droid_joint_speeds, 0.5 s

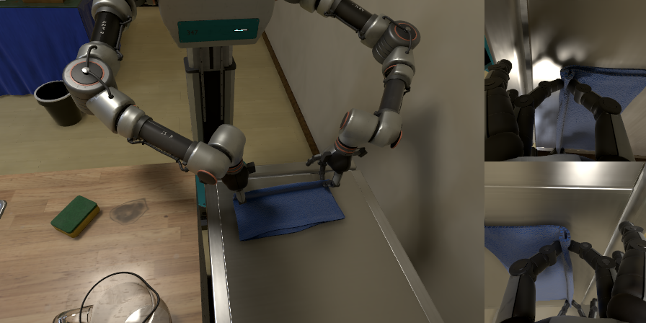R joints 73 18 -95 71 -94 67 52, 569 -19 884, -2 20 -98, -100 -1 2, 2, tips 0 -11 145, 23 78 145, 0 9 146, -23 78 145. L joints 71 45 -90 81 -96 71 36, 568 261 884, -1 -10 -99, 100 1 -1, 3, tips 0 11 145, 23 -78 145, 0 -9 146, -23 -78 145. Torso joints 785. Base. Camera 1025 -161 1578, -63 19 -75, 23 97 6

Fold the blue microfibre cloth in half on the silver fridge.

[0.01, 0.02, -0.01, 0.08, -0.02, 0.00, 0.06, 0.50, 0.000, -0.079, 0.011, 0.000, 0.043, -0.030, 0.000, 0.096, 0.018, 0.000, 0.042, -0.029, 0.03, 0.04, -0.06, 0.08, 0.01, -0.03, 0.05, 0.51, 0.000, 0.081, 0.011, 0.000, -0.043, -0.029, 0.000, -0.095, 0.019, 0.000, -0.043, -0.029, 0.000, 0.000, 0.000, 0.000]
